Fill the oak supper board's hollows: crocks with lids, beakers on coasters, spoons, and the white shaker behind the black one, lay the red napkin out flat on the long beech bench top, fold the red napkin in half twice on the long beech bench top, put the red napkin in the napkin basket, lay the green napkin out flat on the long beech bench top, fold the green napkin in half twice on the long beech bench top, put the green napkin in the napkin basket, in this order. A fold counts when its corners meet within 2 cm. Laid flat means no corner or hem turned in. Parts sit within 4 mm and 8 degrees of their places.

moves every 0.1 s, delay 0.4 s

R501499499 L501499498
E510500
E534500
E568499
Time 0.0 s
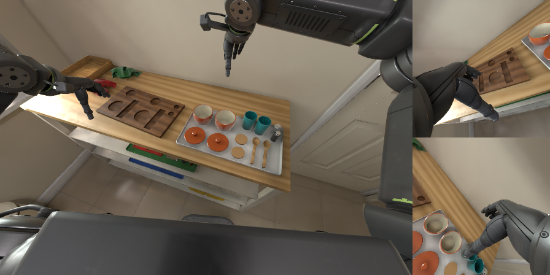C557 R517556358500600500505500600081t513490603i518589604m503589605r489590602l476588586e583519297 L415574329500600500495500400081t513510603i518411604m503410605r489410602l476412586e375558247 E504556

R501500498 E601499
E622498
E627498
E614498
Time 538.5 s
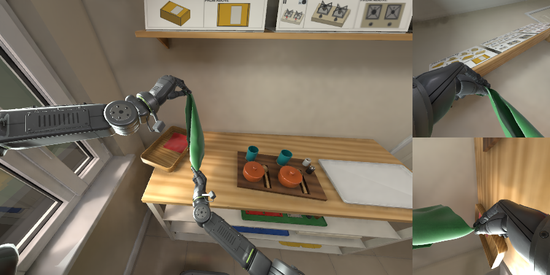C543 R488634344444456570541559570000t511534606i520541605m504542607r492536547l482535543e557627249 L483547355555547569474588461000t513463605i524457606m505460605r492464547l482465542e389538277 E504542

R533475510513494481500 L488519506491501490500
R530474508513494481500 L489520506491501490500
R528474507513494480500 L489520506490501490500
R527474506513494480500 L490520505490500490500
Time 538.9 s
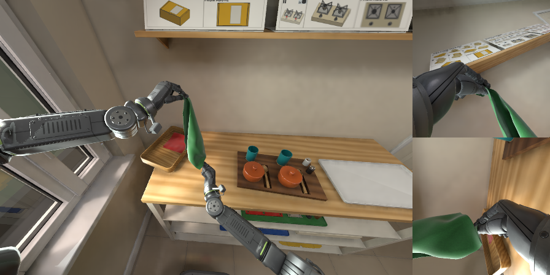C543 R498628348433457560545542579000t511534606i520541605m504542607r492536547l482535543e569625252 L480552356561547564482587453000t513463605i524457606m505460605r492464547l482465542e388544275 E504542

R524474504513495480500 L491520504490501490500
R522475503513495480500 L492519504491500489500
R519476501512495480500 L491521504491501489500
R516476501512495480500 L491522503491501490500t503473488
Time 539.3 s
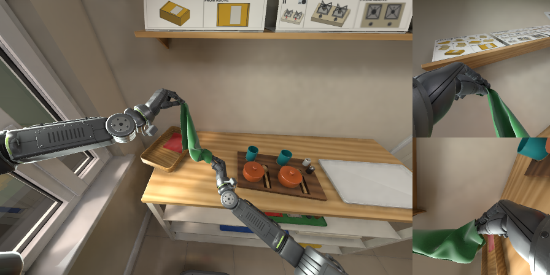C543 R506621351421465550546521587000t510534606i520541605m504542607r492536547l482535543e580621256 L476559358567546558491583445000t513463605i524457606m505460605r492464547l482465542e386549274 E504542

R514477500511496480500 L492524503490501490500
R513478499511496480500 L493525502490501490500
R512478498511496479500 L495525502490500490500
R511477497512496479500 L495525501491500490500
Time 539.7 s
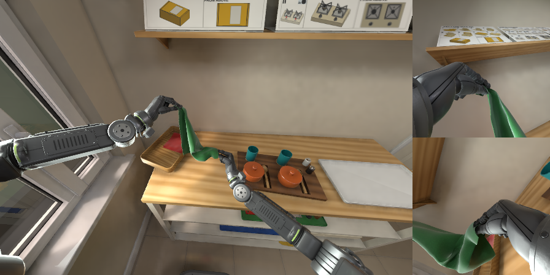C543 R513614352412477541543499590000t510534606i520541605m504542607r492536547l482535543e589616258 L473565360573543553500577437000t513463605i524457606m505460605r492464547l482465542e386555274 E504542

R509478497512496479500 L496525500491500490500
R507479497511496479500 L495525500491501490500
R505480498511497479500 L495526500491501490500
R503481498510497480500 L495525501490501489500
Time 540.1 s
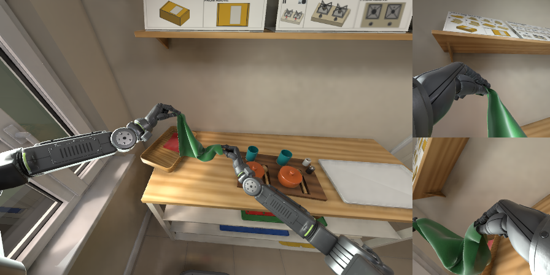C543 R516607352407492535536479591000t510534606i520541605m504542607r492536547l482535543e596611259 L471573361578540548508570429000t513462605i524457606m505460606r492464547l482465542e386559273 E504542

R500480498511497480500e496505498 L496525501490501489500
R500480498511497479500e487513495 L497525501490501490500
R499480498511498479500e484514496 L498525500491501490500
R499480499511499479500e486510501 L499525499491501490500
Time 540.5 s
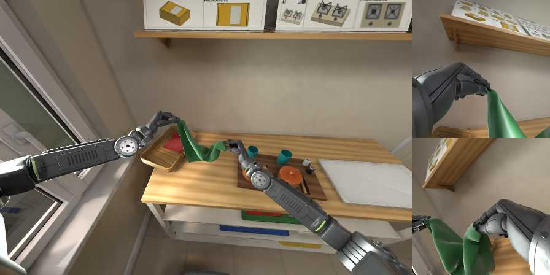C543 R518602352406510532526460588000t510534606i520541605m504542607r492536547l482535543e600608260 L469581361582536544515562423000t513462605i524457606m505460606r492464547l482465542e386564273 E504542

R498480499511500479500e489505505 L500525499491500490500
R497480500511501479500e492501509 L501526499490500490500
R496478501512501479500e492499511 L503527499490500490500
R495477502512502479500e492498514 L504528498490501490500
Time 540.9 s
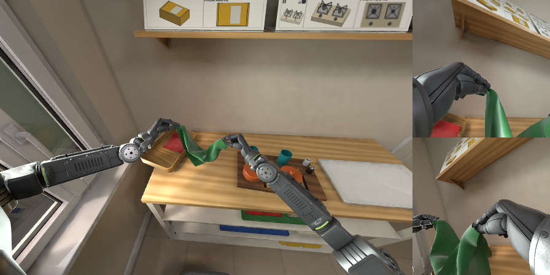C543 R518597352409527531513446583000t510534606i520541605m504542607r492536547l482535543e596611258 L468589362587530540520551416000t513462605i524457606m505460606r492464547l482465542e387568273 E504542

R495476502512503479500e491497515 L506529496491501490500
R493475502512504480500 L508529495491501490500
R494472503512505480500 L510530494491501490500
R494471503512507481500 L511530493490501490500e511514508
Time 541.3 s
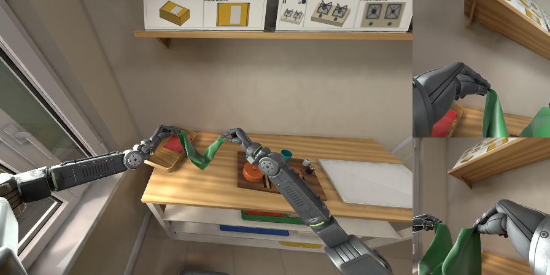C543 R517591353417542536499434575000t510534606i520541605m504542607r492536547l482535543e593612261 L469597362590524536525540412000t513462605i524457606m505460606r492464547l482465542e389572274 E504542

R496468503512508482500 L511530493490501490500e512514508
R498466502511510482500 L511530493490500490500e512514507
R501462502511512483500 L511529494491500490500
R503458502511514484500 L512530494491500490500
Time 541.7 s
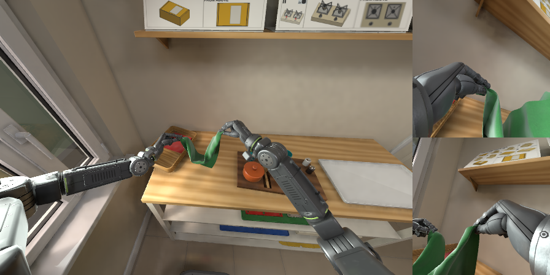C543 R516584354429554546487426566000t510534606i520541605m504542607r492536547l482535543e590611266 L471606360593517533528528408000t513462605i524457606m505460606r492464547l482465542e392577276 E504542

R506458501511515486500 L512529495491501490500
R507460500509515488500 L512527495491501490500
R507465499507514491500 L510523497492501492500
R507470498506512494500 L508519497494500494500
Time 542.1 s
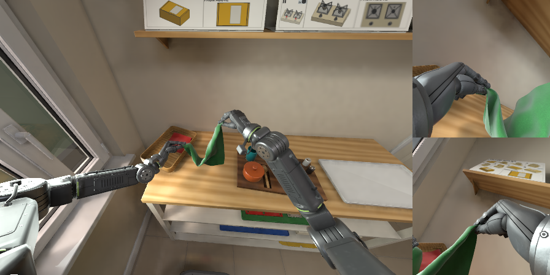C543 R515573356446559560479422558000t510534606i520541605m504542607r492536547l482535543e585610272 L475616359595509531530515406000t513462605i524457606m505460606r492464547l482465542e395582278 E504542

R505478497504509496500 L506512497496500496500
R504487497
L502502498499500499500
hold
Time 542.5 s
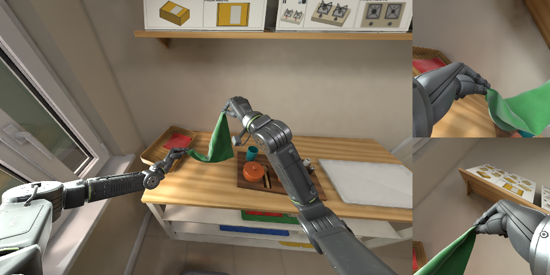C543 R518561357463559572477419554000t510534606i520541605m504542607r492536547l482535543e580607278 L478624358595502530530503405000t513462605i524457606m505460606r492464547l482465542e399587279 E504542

R501499499
hold
hold
hold
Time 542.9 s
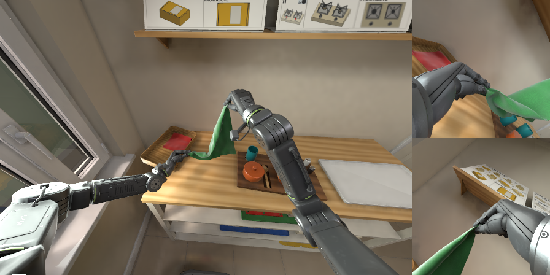C543 R519557356469558576479418553000t510534606i520541605m504542607r492536547l482535543e578606279 L479626357595500530530500405000t513462605i524457606m505460606r492464547l482465542e400588279 E504542

hold
R500499498 L501499500
hold
hold
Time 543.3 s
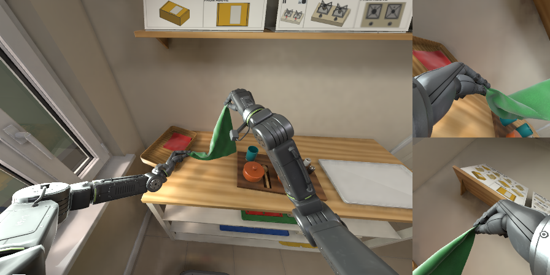C543 R519557356470557576479418553000t510534606i520541605m504542607r492536547l482535543e578606279 L479626357595500530530500405000t513462605i524457606m505460606r492464547l482465542e400588279 E504542

hold
hold
hold
hold
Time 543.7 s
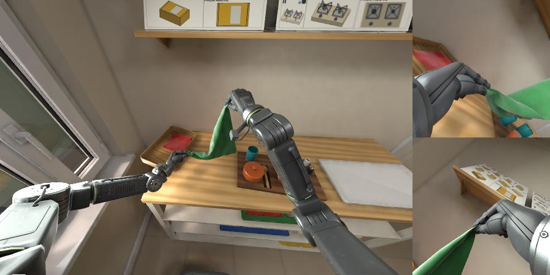C543 R519557356470558576479418553000t510534606i520541605m504542607r492536547l482535543e578606279 L479626358595500530530500405000t513462605i524457606m505460606r492464547l482465542e400588280 E504542

hold
hold
hold
hold
hold
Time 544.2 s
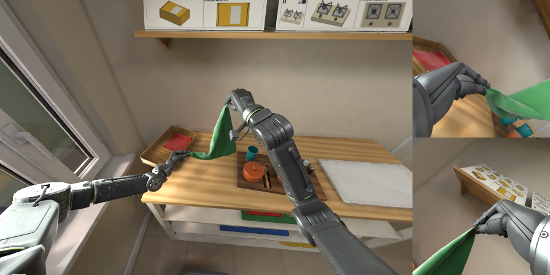C543 R519557356470557576479418553000t510534606i520541605m504542607r492536547l482535543e578606279 L479626358595500530530500405000t513462605i524457606m505460606r492464547l482465542e400588280 E504542

hold
Lt502476489i493511495m499510493
Lt501492497i495501499m501499498r500500501l501501502
Lt500514500i497487500m501482500r500501503l501502505
Lt500523500i499481500m500479500r500502507l501502506
Lt499525499i498482498m499480499r500501504l500501505
Li499489499m499488500
Lt500507499i499496499m500495500r500500502
Lt500502500l500500501
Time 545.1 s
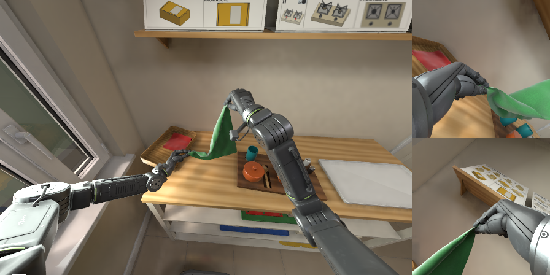C543 R519557356470557576479418553000t510534606i520541605m504542607r492536547l482535543e578606279 L479626358595500530530500405005t514466605i521449606m506450605r492465550l483467546e400588280 E504542

hold
Lr500500501
hold
hold
